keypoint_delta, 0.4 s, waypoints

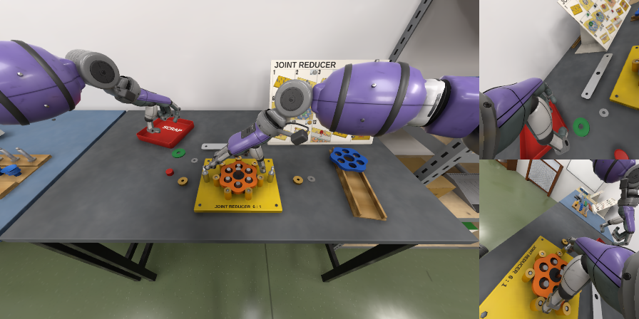R 10 336 297, 2 100 -1, -100 2 1, 96, tips 15 -8 124, 27 143 98, 4 131 118, -10 35 63. L -238 297 449, 0 100 0, -51 0 -86, 35, tips 15 -12 111, 15 -82 112, 6 -43 74, -10 -41 66. Base. Head 0 45. Camera 414, 0 71 71, 100 0 0

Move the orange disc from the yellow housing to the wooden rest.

R503499506488501552509501452t500500500i500501499m500500500r500500501 L500500500502500504498500496t500501501m500500500r500500499 E501500
